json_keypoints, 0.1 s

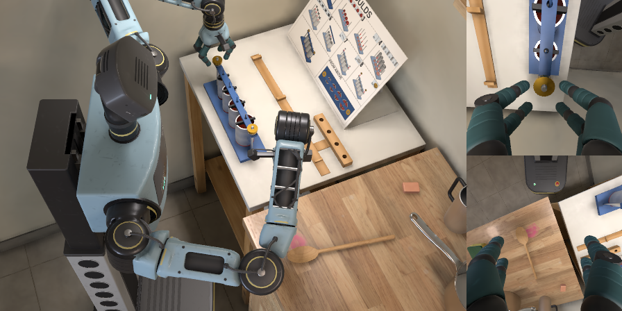R 410 -17 268, 0 0 -100, 0 100 0, 112, tips 19 -66 131, 19 66 131, -19 66 131, -19 -66 131. L 236 491 137, 0 0 -100, -91 -42 0, 41, tips 19 29 131, 19 -29 131, -19 -26 131, -19 26 131. Base. Camera 277 -747 1550, 1 53 -85, 100 -1 0
{"right": {"points": [410.6, -17.1, 387.9, 410.6, -83.3, 268.0, 410.4, 48.4, 267.7], "thumb": [18.6, -65.8, 131.2], "index": [18.6, 65.7, 131.2], "middle": [-18.6, 65.7, 131.2], "ring": [-18.6, -65.7, 131.2]}, "left": {"points": [236.3, 490.8, 257.0, 208.4, 478.0, 137.1, 264.0, 504.0, 137.0], "thumb": [18.8, 28.9, 130.7], "index": [18.6, -28.7, 130.7], "middle": [-18.6, -26.0, 131.0], "ring": [-18.6, 25.9, 131.1]}, "base": [0.0, 0.0, 0.000]}

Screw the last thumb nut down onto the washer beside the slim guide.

{"right": {"points": [410.7, -17.2, 387.8, 410.7, -83.3, 267.9, 410.6, 48.4, 267.7]}, "left": {"points": [235.8, 490.6, 274.2, 210.2, 475.8, 154.3, 260.8, 505.6, 154.2], "thumb": [18.8, 27.5, 130.7], "index": [18.6, -27.3, 130.7], "middle": [-18.6, -26.7, 130.9], "ring": [-18.6, 26.4, 131.1]}}
